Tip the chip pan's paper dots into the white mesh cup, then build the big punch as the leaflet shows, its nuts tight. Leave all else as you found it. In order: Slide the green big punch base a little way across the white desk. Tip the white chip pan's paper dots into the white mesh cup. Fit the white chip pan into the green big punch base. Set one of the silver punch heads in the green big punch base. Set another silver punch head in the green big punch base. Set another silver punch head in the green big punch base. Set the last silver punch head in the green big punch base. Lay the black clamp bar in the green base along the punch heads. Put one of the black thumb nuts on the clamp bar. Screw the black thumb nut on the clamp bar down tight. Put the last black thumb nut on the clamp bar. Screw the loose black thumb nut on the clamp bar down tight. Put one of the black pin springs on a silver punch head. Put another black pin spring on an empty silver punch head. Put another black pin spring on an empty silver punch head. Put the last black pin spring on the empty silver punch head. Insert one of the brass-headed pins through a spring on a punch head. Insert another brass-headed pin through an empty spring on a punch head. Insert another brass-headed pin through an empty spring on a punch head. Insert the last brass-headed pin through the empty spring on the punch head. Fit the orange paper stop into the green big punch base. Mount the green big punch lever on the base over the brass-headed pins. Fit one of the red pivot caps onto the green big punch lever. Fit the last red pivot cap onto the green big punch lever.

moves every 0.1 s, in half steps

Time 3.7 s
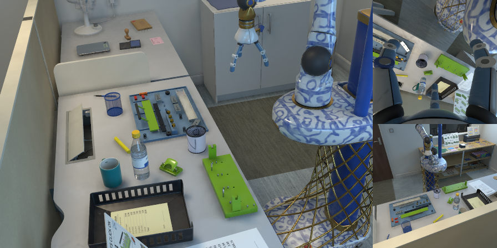C532 R548682647499600500522500402142t500418647i571541647m429541647e626601663

hold
hold
R497496500501498502500
R487488492504494502500e494490485
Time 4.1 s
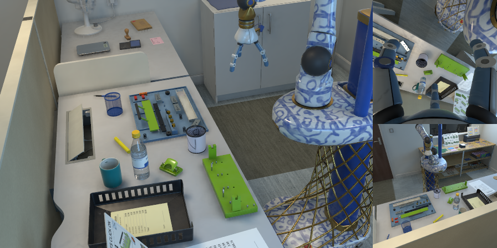C532 R548681646499600500523500403142t500418647i571541647m429541647e626601663

R472476478508488507500e487480465
R457466462511480509500e480472448
R446460446515470511500e471468432
R435460424517462513500e463468415
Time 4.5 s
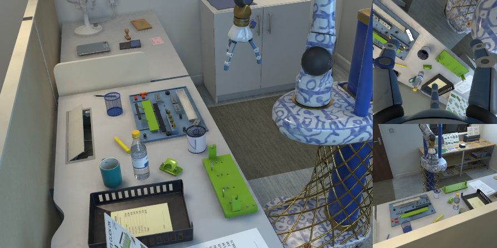C532 R538673637491599509540512409142t500418647i571541647m429541647e622595652

R427464400518452511500e453470398
R424476375519446509500e443476388
R425498349518440504500e434484382
R432524329516434501500
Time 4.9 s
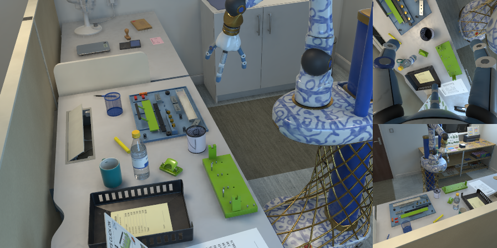C532 R521670609482597517571525435142t500418647i571541647m429541647e609590628

R446552317512430496500
R461576308507430490500e420526383
R481598314501432484500e419538398
R500612327496438481500e422546411
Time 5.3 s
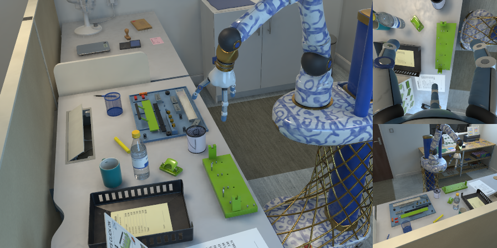C532 R515688569483598514596519479142t500418647i571541647m429541647e592595603

R519616340493442480500e430550417
R531610359490450480500
R536598387487460482500
R537582409487468482500
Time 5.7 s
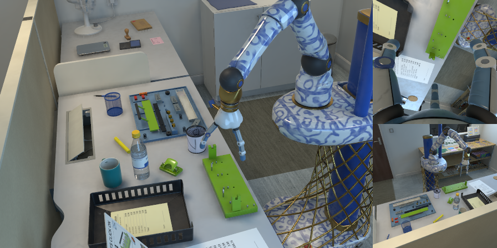C532 R522711541495600505599505512142t500418647i571541647m429541647e578607587

R532560432488476487500
R521536460491486491500
R510516483495494496500
hold
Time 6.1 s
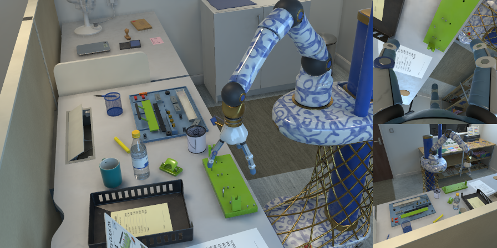C532 R526718533500600501598500521142t500418647i571541647m429541647e573612582

hold
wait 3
R498498501
hold
hold
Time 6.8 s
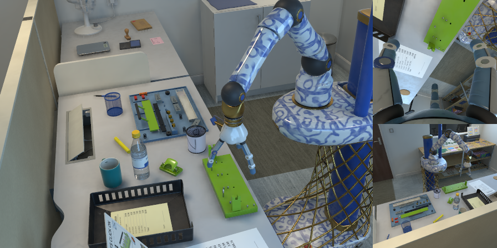C532 R525718533500600500598500521142t500418647i571541647m429541647e573612583

R500502500
R500512497t500506500i495497500m505497500
R499528491t500512500i490494500m510494500
R497554482t500511500i490494500m510494500
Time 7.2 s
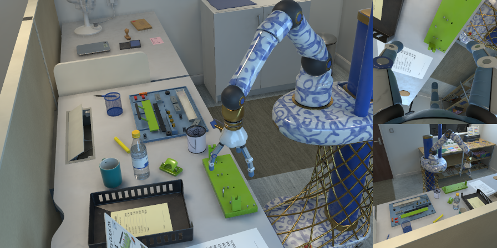C532 R525722532500600500598500521130t500427647i563536647m437536647e572613581

R497576475498498501500t500509499i491495499m509495499
R496582474t500506500i491495500m509495500
R495574476498498501500t500505500i490495500m510495500
R498556484t500506500i490494500m510494500
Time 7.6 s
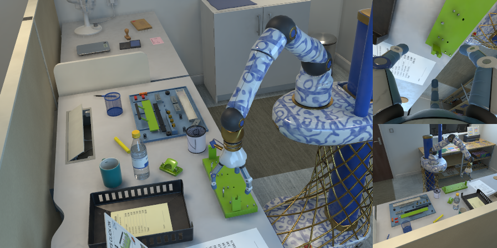C532 R524738526500600500597500522107t500435647i552530647m448530647e567623574

R500534490t500507500i490494500m510494500
R500514497t500508500i490494500m510494500
R499502498t500508500i490494500m510494500
R500498500500500500500t500508500i490494500m510494500
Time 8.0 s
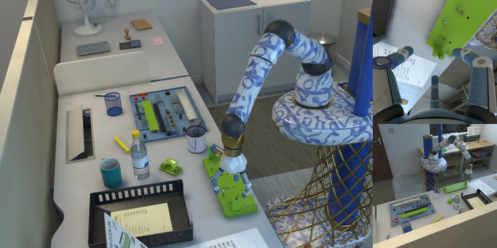C532 R524741526500600500597500522082t500445647i540523647m460523647e565626573

R500498500t500508500i490494500m510494500
Rt500508500i489494500m511494500
Rt500511500i489494500m511494500
Rt500512500i489494500m511494500
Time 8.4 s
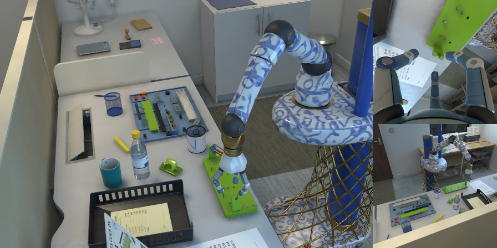C532 R524741526500600500597500522059t500455647i529517647m471517647e565626573

R500500500t500512500i494496500m509495500
Rt500512500i495497500m505497500
Rt500512500i496498500m503498500
Rt500503499i495498498m504497498
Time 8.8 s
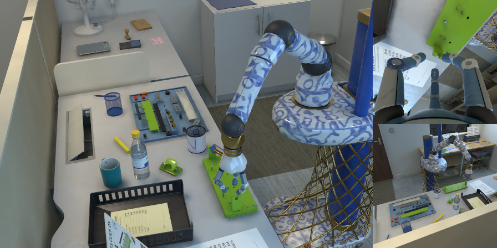C532 R524741526500600500597500522035t500472647i521512647m479512647e565626573

Rt500512496i482490492m517490492
R500502500t500504500i500499500m501500500
R500512500t500508498i493495497m508496497
R501524502t500499502i508505504m492505504
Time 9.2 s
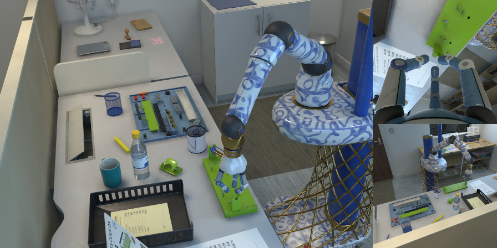C532 R524743525500600500597500522017t500479645i513507644m487507644e565627572

R503536500
R503542500
R502546499
R500548500
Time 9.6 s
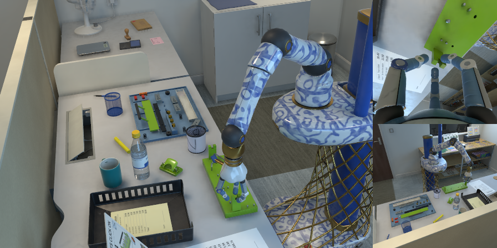C532 R525752525500600500597500522029t500477647i519512647m481511647e563632570

R500550500i501500500
R501544502
R500534500e498522487
R500522500
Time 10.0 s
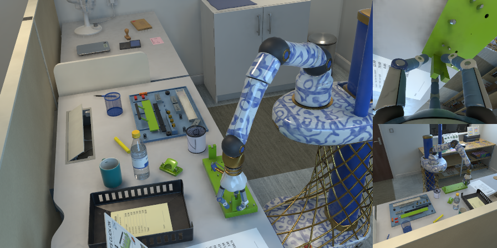C532 R525761525500600500598500522029t500477647i520512647m481511647e561638567

R500510500
hold
hold
hold
Rt500505500i496497500m504497500
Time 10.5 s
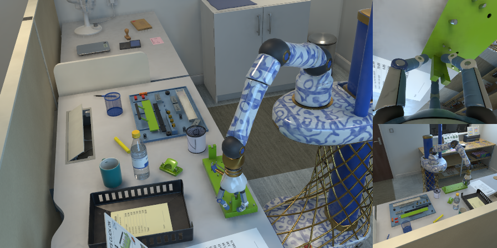C532 R525762525500600500597500522029t500477647i520511647m481511647e561639567

Ri495497500m505497500
Rt500505500i495497500m505497500
Rt500505500i495497500m505497500
Rt500505500i495497500m505497500
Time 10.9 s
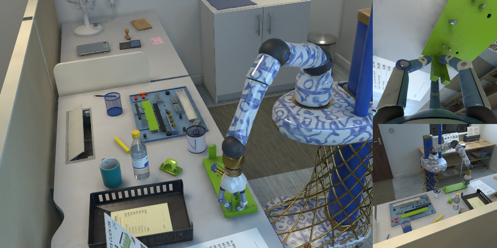C532 R525762525500600500597500522016t500484647i515508647m486508647e561639567

Rt500505500i499500500m505497500
Rt500505500i499500499m505497499
Rt500503499i494497498m504498498
Rt500511494i482490490m514492491
Rt500517490i475486484m522488485
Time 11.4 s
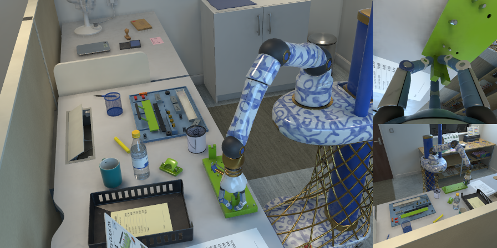C532 R525762526500600500597500522009t500488646i513507647m490505646e561639567

Rt500518489i474486482m523488483
Ri475487483m523489484
Rt500518489i474487482m524488483
Rt500520487i471485479m526487480
Rt500522486i469484476m529486477
Rt500523485i467484474m530485475
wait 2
R497498500500504500500
R490498497500506500500
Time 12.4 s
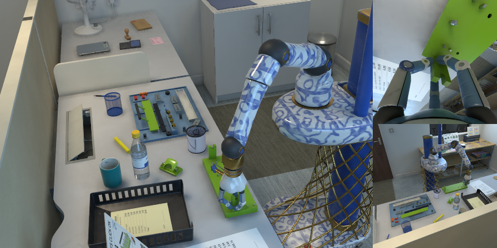C532 R524762525500600500598500521006t500490645i512505646m491504646e561639567

R479496495500508500500t500520487i470486477m528487478
R468496494498512501500t500513492i474490483m523491485
R460496492498514501500t500511493i471488479m526489481
R457496492498516501500t500512492i468487476m529487478
